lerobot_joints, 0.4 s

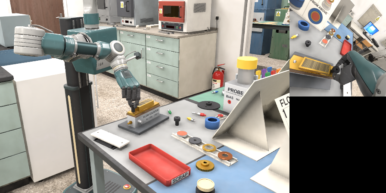R joints 124 62 -124 139 -121 80 -80, 437 -199 113, 1 0 -100, 93 -36 1, 11, tips 15 28 124, 16 65 125, 6 45 63, -10 42 56, -22 42 51. Torso joints 655. Base. Camera 1084 -1032 524, -54 77 -34, 82 57 -2
{"j1.pos": 123.5, "j2.pos": 62.3, "j3.pos": -124.4, "j4.pos": 138.5, "j5.pos": -121.0, "j6.pos": 80.5, "j7.pos": -80.0, "grip.pos": 12, "thumb_x.pos": 15.0, "thumb_y.pos": 28.4, "thumb_z.pos": 123.9, "index_x.pos": 15.5, "index_y.pos": 64.7, "index_z.pos": 125.1, "middle_x.pos": 6.4, "middle_y.pos": 44.9, "middle_z.pos": 62.6, "ring_x.pos": -9.7, "ring_y.pos": 42.2, "ring_z.pos": 56.2, "little_x.pos": -21.9, "little_y.pos": 41.9, "little_z.pos": 50.7, "t1.pos": 655.2, "forward.pos": 0.0, "left.pos": 0.0, "turn_left.pos": 0.0}

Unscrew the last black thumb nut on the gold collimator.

{"j1.pos": 123.6, "j2.pos": 62.3, "j3.pos": -124.4, "j4.pos": 138.6, "j5.pos": -120.9, "j6.pos": 80.5, "j7.pos": -80.0, "grip.pos": 20, "thumb_x.pos": 15.0, "thumb_y.pos": 23.4, "thumb_z.pos": 123.9, "index_x.pos": 15.5, "index_y.pos": 69.8, "index_z.pos": 125.1, "middle_x.pos": 6.4, "middle_y.pos": 44.8, "middle_z.pos": 65.7, "ring_x.pos": -9.7, "ring_y.pos": 41.2, "ring_z.pos": 59.1, "little_x.pos": -22.0, "little_y.pos": 40.9, "little_z.pos": 52.7, "t1.pos": 655.2, "forward.pos": 0.0, "left.pos": 0.0, "turn_left.pos": 0.0}
